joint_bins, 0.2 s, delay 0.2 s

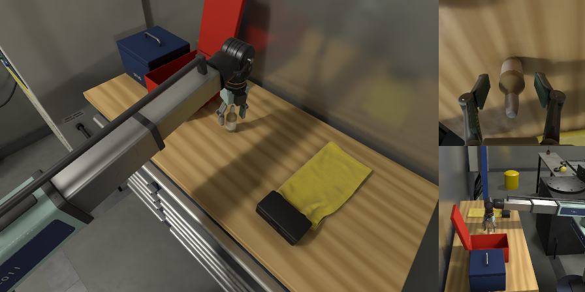R joints -3 98 175 183 0 -98 -67, 859 38 57, 0 0 -100, 94 -35 0, 67. Torso joints 678. Base. Camera 393 -322 624, 48 42 -77, 69 -73 3

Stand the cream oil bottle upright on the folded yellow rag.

128 128 128 128 128 128 128 178 128 128 128 128
